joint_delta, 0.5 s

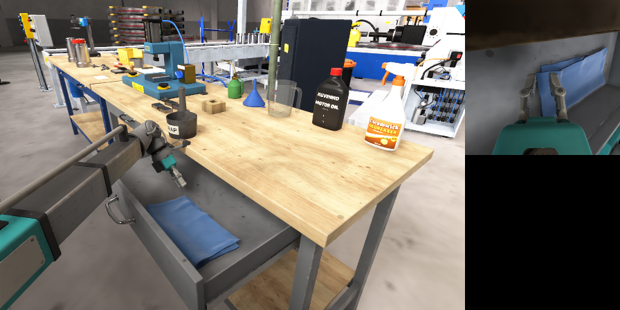R joints 49 156 154 -36 -100 37, 461 -647 794, -55 -25 -80, -83 7 55, 20. Torso joints 450. Camera -212 -296 1277, 68 -58 -45, -64 -77 2

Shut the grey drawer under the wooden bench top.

R500500500499499500500 T556
